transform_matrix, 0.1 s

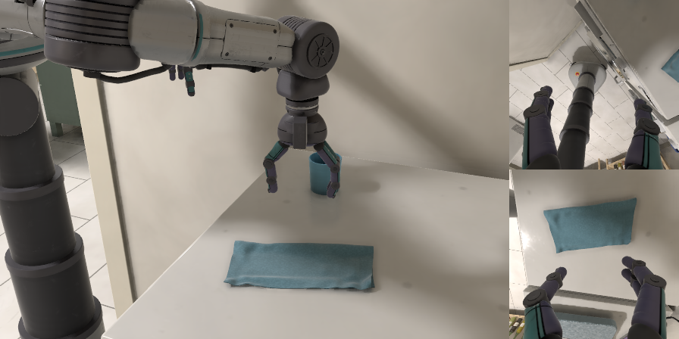R 336 -376 141, 0 0 -100, 88 -48 0, 60, tips 0 -36 96, 8 35 97, -8 35 97. L 271 -52 195, 0 0 -100, 0 -100 0, 83, tips 0 50 96, 8 -49 97, -8 -49 97. Camera 83 -926 456, 30 85 -43, 94 -35 -4
right matrix: 0.482 0.876 0.002 0.336 0.876 -0.482 -0.001 -0.376 0.000 0.002 -1.000 0.141; gripper: 0.060; thumb: 0.000 -0.036 0.096; index: 0.008 0.035 0.097; middle: -0.008 0.035 0.097
left matrix: 1.000 0.002 0.000 0.271 0.002 -1.000 0.001 -0.052 0.000 -0.001 -1.000 0.195; gripper: 0.083; thumb: 0.000 0.050 0.096; index: 0.008 -0.049 0.097; middle: -0.008 -0.049 0.097

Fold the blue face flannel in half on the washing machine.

done
